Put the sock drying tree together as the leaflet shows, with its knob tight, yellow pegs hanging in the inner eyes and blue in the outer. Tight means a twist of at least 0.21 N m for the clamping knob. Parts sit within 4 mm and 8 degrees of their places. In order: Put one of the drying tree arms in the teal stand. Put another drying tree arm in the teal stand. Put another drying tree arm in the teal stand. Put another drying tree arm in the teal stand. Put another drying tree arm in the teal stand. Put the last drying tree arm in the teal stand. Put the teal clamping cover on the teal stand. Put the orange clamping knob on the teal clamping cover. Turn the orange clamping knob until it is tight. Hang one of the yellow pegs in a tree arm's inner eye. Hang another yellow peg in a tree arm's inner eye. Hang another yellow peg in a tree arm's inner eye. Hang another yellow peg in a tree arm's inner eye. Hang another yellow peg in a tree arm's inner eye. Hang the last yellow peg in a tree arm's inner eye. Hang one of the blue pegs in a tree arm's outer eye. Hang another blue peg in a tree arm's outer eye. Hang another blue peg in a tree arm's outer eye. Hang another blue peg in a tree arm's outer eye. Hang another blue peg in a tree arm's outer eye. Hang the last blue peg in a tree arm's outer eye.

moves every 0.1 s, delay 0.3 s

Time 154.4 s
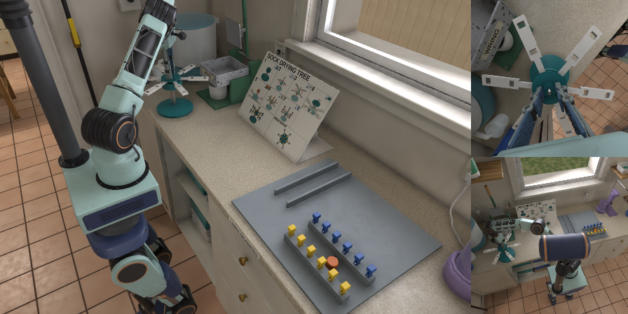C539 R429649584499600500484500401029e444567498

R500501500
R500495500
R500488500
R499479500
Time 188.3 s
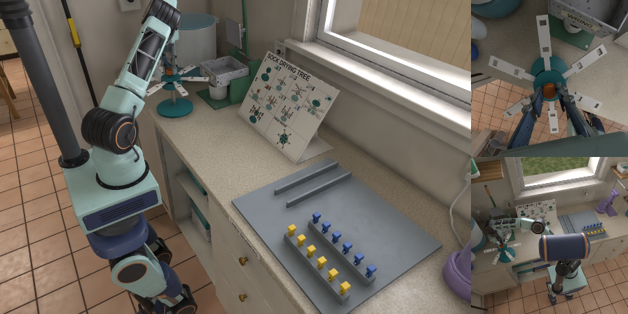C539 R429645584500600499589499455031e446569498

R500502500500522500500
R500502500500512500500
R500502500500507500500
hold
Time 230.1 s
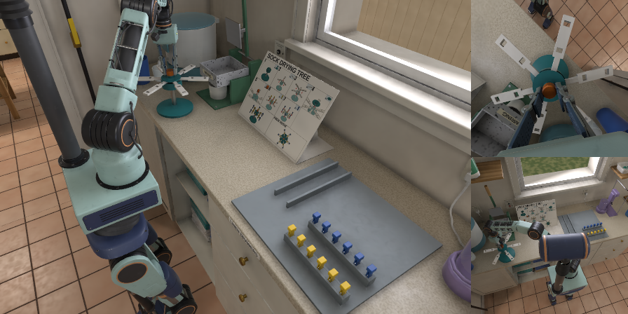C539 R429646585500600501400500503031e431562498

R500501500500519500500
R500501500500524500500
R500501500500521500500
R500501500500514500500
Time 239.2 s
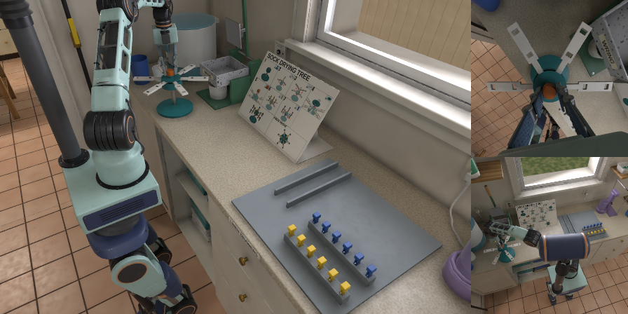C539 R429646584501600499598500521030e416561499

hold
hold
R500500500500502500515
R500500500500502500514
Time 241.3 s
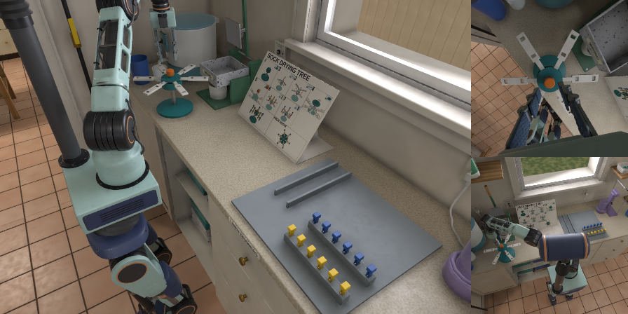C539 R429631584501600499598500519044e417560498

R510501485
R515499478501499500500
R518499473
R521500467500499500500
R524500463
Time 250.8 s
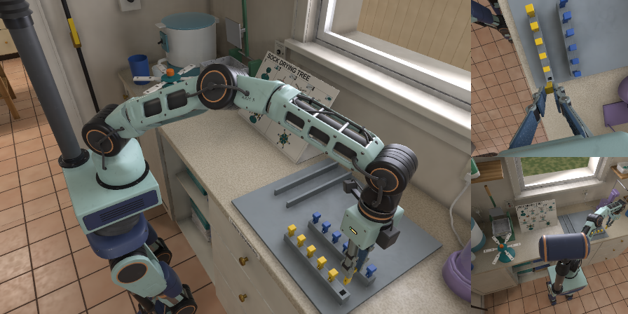C539 R562655352501600500587500550019e493576405

R479482535
R476490539
R475496541
R474498541
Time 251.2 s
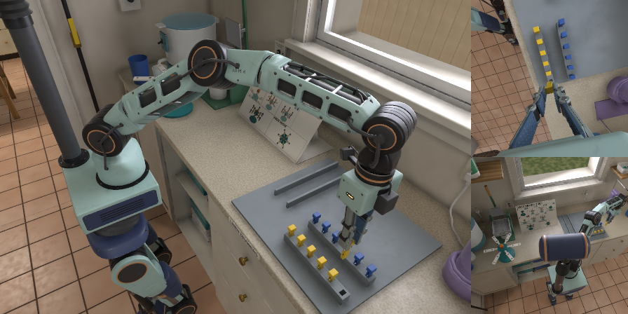C539 R558639360501600500587499550019e488565413

R475497541
R475496541
R475498542
R476499542500501501500
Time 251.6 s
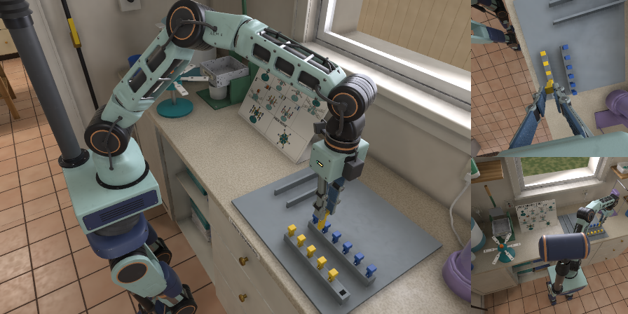C539 R547636378501600500587499550019e476551427

R476498540
R475497540
R475497541
R475497542
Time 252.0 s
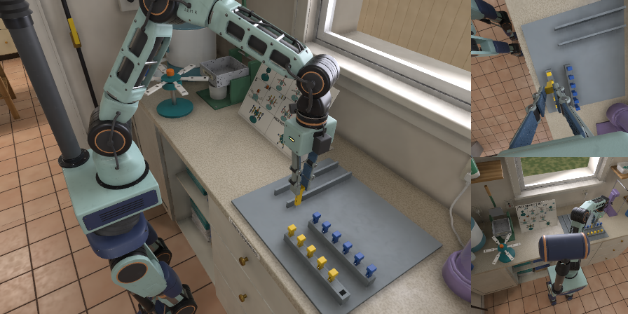C539 R537635396501600499587499550019e462541436

R476497543
R476497542
R476497542
R476498541
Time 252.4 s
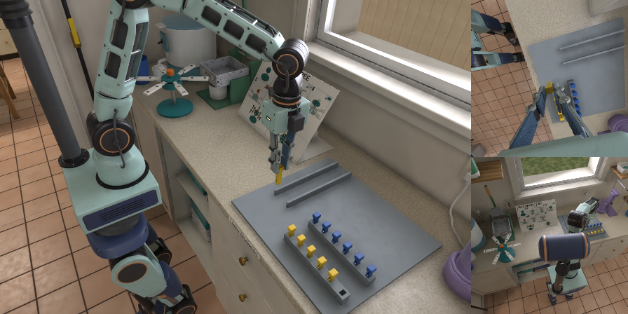C539 R526634414501600499587500549019e447534439

R475498541
R474497542501501501500
R474497542
R474498542
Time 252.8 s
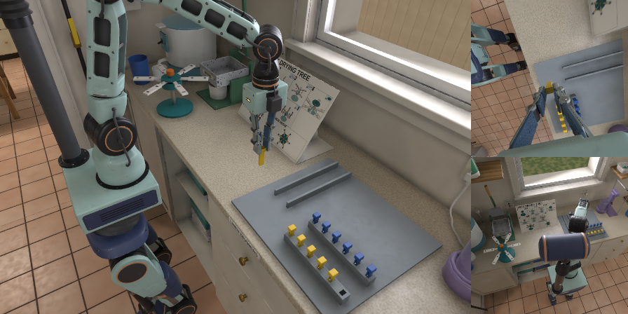C539 R516633433501600499587500549019e434531437

R475499542
R475498542
R475498542
R475498542
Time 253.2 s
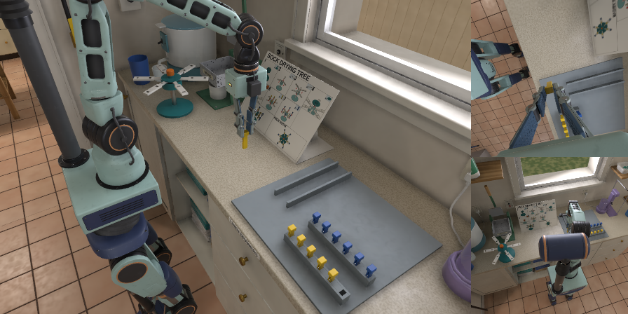C539 R504632452501600499587500548019e425529432

R475498541
R475498542
R475498542501501500500
R475498543
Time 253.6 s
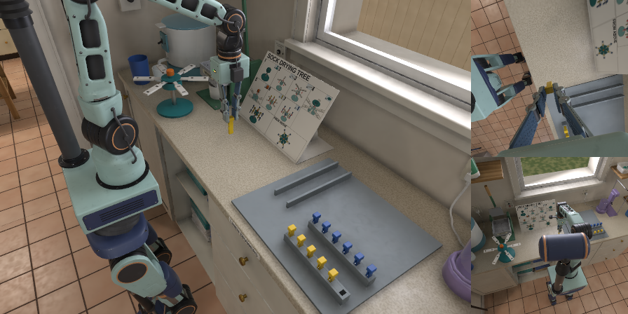C539 R494631470501600499587500548019e423529431

R475498542
R476498541
R476498541
R476498541
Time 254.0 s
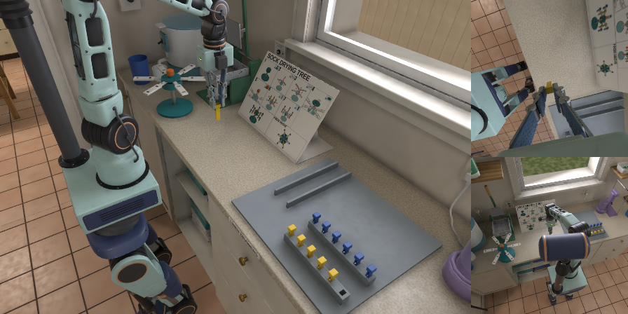C539 R483630489501600499588499548019e422529434

R476498541
R475498542
R475498542
R475497542e498506526
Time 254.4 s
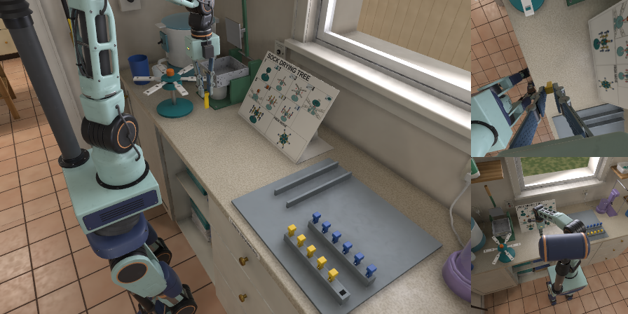C539 R472629507501600499588500548019e424530441

R475497542e497507527
R475498541
R476498541
R476497541
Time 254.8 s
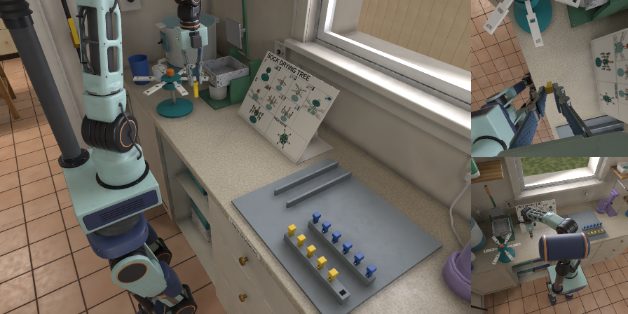C539 R462628526501600499588500548019e424532452

R477498538
R478499536
R481500531
R483501527
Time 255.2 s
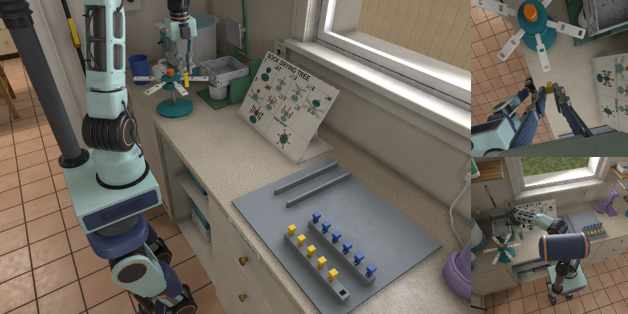C539 R451627544501600499588500548019e424536464

R487507521
R491513515
R495514509
R498511503
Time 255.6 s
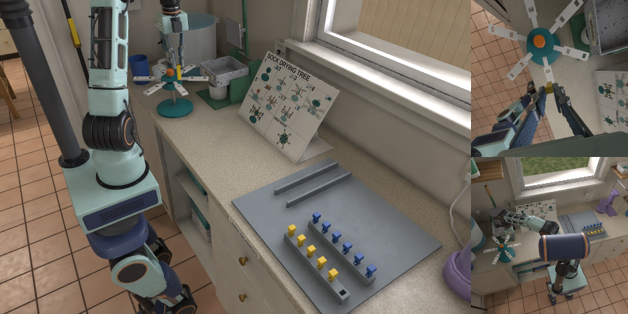C539 R442627558501600499588500548019e423541475

R499507500
R500504500
hold
R500501500
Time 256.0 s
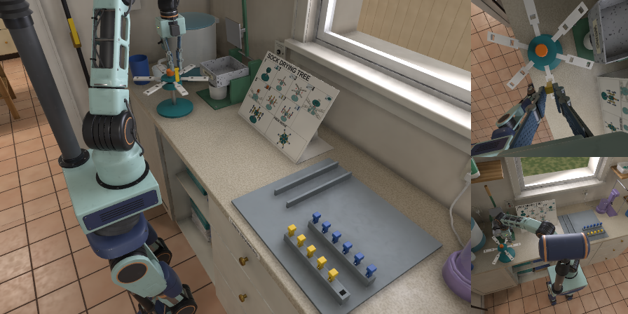C539 R440632563501600500588500548019e422544479

R500501500
hold
hold
hold
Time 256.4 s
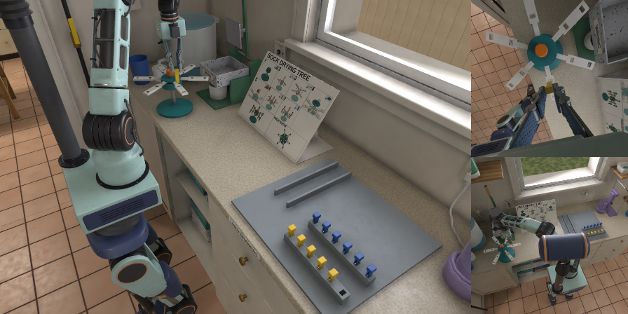C539 R440633563501600500588500548019e422544479

R501503501
R501506501
R501507501500501500500
R501507501
R501507501
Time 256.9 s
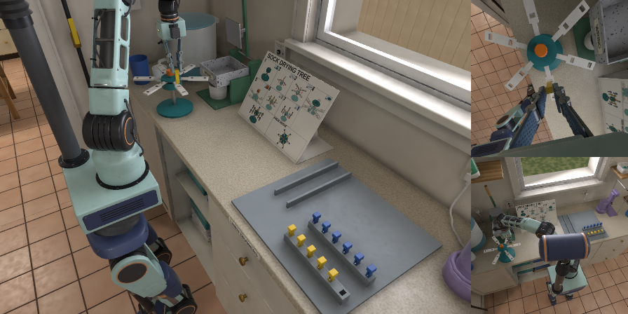C539 R440634563501600500588500548019e422544480

R501505500
R500503500
hold
hold
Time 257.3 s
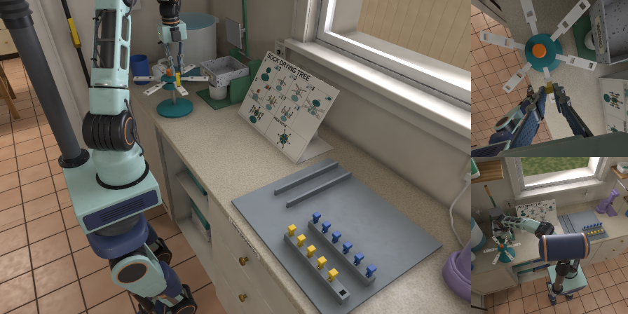C539 R440637564501600500588500547019e423545481

hold
R500501499
R500502499
R500502499
R500503500
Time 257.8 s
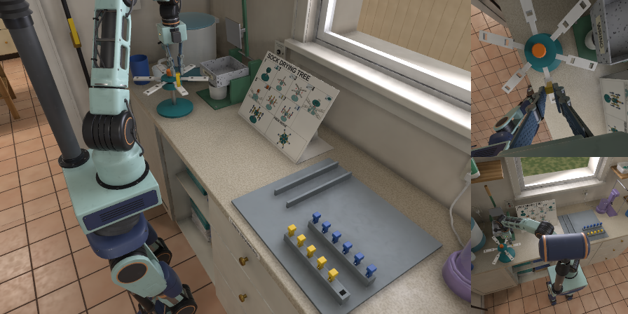C539 R440638564501600500588500547019e423545481

R500503500
R500503500
hold
R500501500
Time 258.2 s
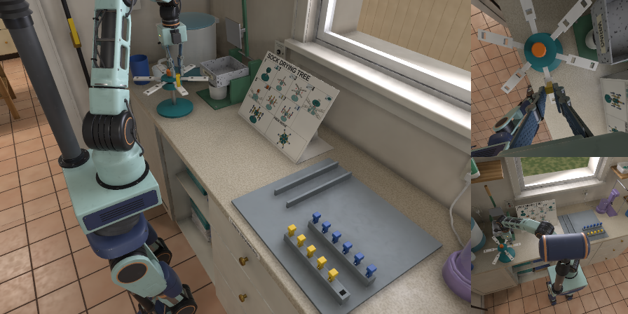C539 R440639563501600500588499547019e423545481

hold
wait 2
R500503500
R500507500
R500510500
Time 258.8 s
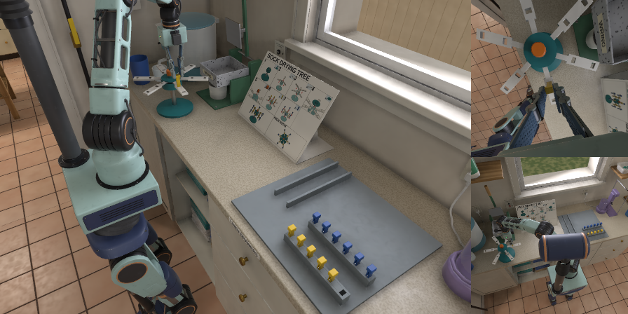C539 R440640563501600500588500547019e423545481

R500512500
R500512500
R500511500
R500510500
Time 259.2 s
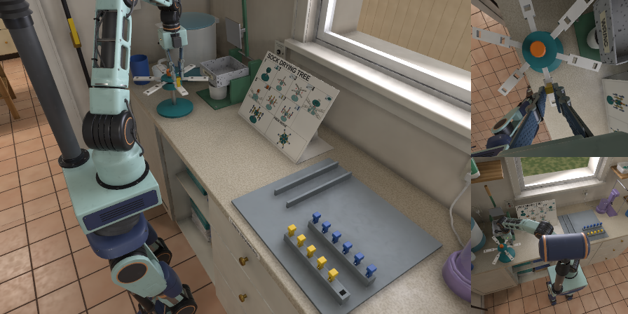C539 R440643563501600500588500547019e423546482

R500509500
R501507500
R500505500
R500503500
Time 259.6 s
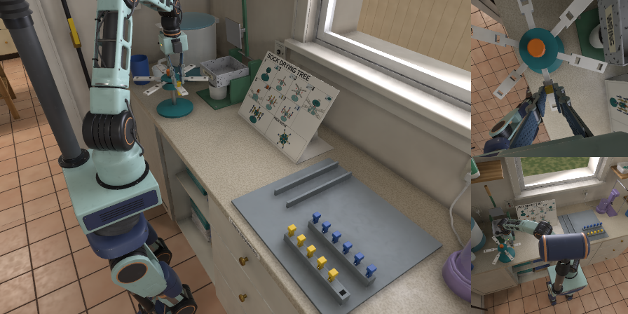C539 R440648563501600500588500547019e423547483

R500502500
hold
hold
R500501500500500500517
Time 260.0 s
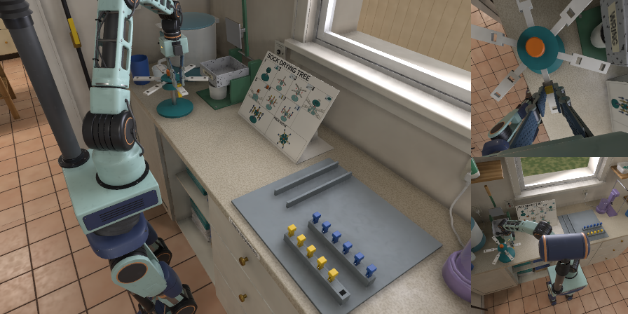C539 R440650563501600500588499547019e423547484

hold
hold
hold
hold
hold
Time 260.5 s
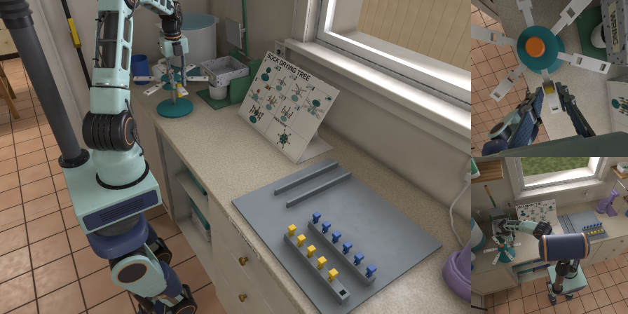C539 R440650563501600500588500547033e423547484

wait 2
R501492500
R501484500
R501476499
R502473495
R509475484
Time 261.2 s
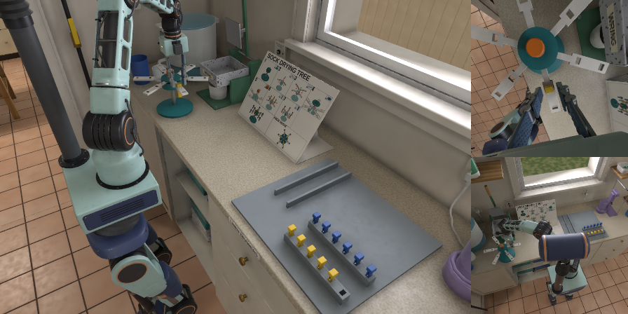C539 R441648563501600500588499547036e423547484

R516481473499500500500
R521490464
R524499459
R525503458
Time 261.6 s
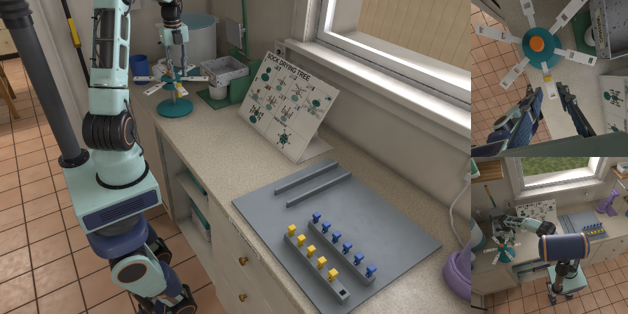C539 R443637559501600500588499547036e423543478

R525504459
R525504459
R525503458
R526503457
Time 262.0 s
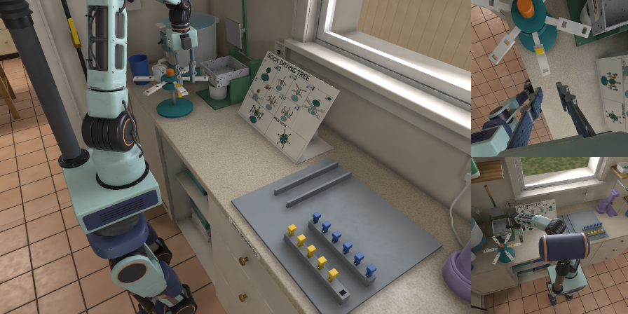C539 R453637541501600500588499547036e425537465

R525504457
R525504459
R525503459499499500500
R525503459
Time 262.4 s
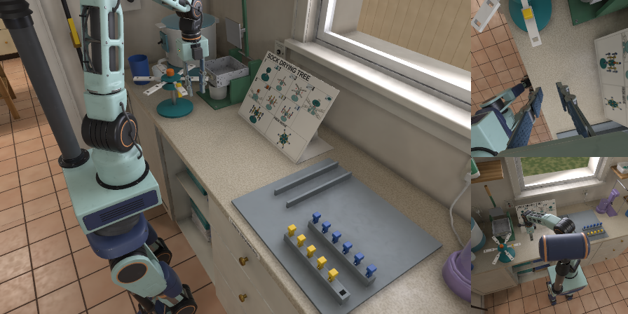C539 R464638522500600500588500547036e425533454

R524503458
R524504457
R524504459
R526505458
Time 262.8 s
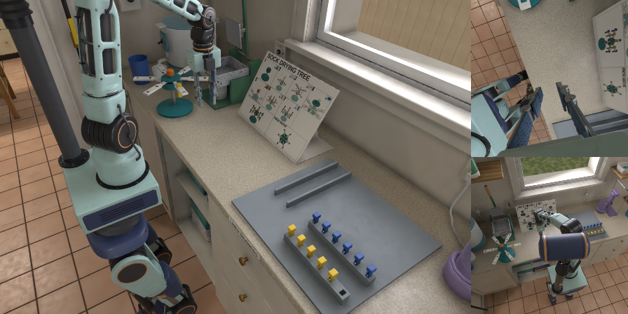C539 R475640504500600500588500548036e425530445

R525504459
R524504459499499499500
R524504459
R525503459
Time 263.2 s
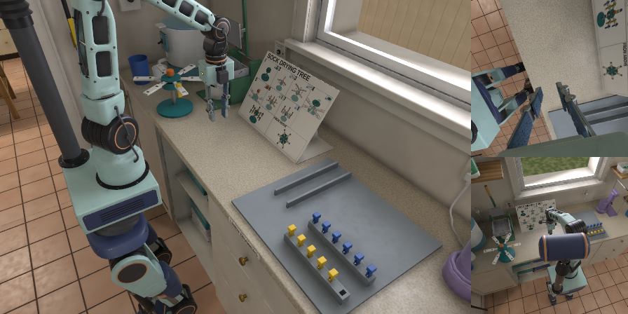C539 R486642485500600500588500548036e425530438

R526503459
R526504458
R525504458
R524504459
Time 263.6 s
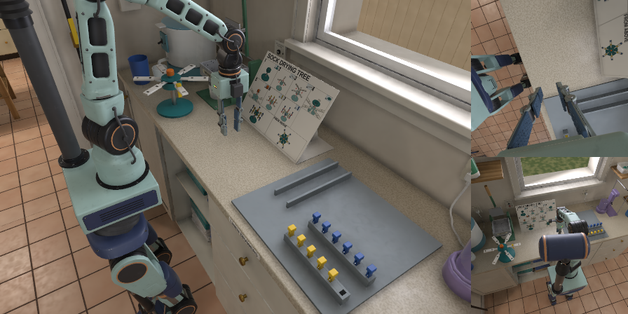C539 R496643467501600500587500549036e427530436

R524504457
R525504458
R524504459500499500500
R525504458
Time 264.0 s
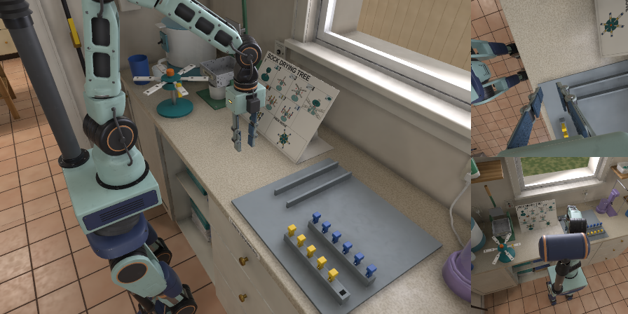C539 R507645448501600500587500549036e431530437

R525503458
R525503458499500499500
R525503458e528511503
R525504458
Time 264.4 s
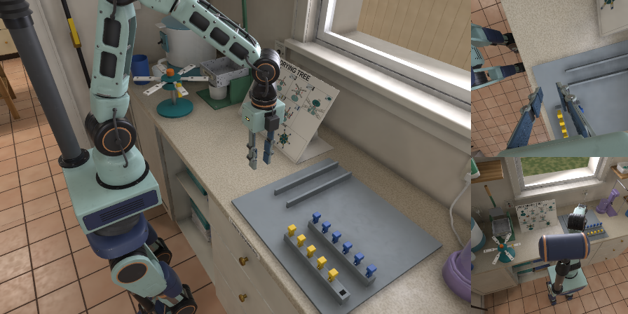C539 R518647429500600500587500549036e441533439

R525504457
R525503457
R525503458
R525504459
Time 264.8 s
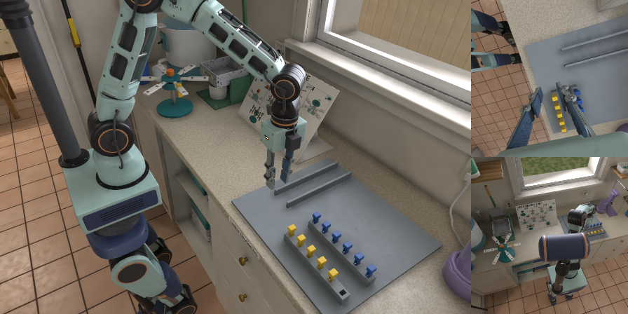C539 R528648411500600500587500550036e454538440

R525504459
R525504459
R525504459
R525504458
